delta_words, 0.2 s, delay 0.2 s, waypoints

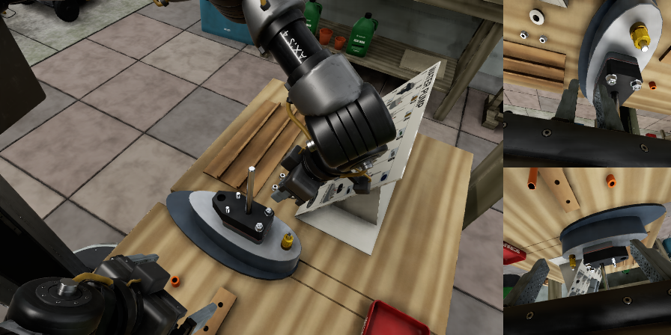R -85 476 157, 35 81 47, -80 0 60, 110. L 85 501 353, -35 91 20, -50 0 -87, 23. Base. Camera 1468, 4 77 63, 100 -5 0

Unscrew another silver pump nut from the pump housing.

R down 1 L left 24 down 6 near 28 tipaway 2 tipleft 3 B500500500
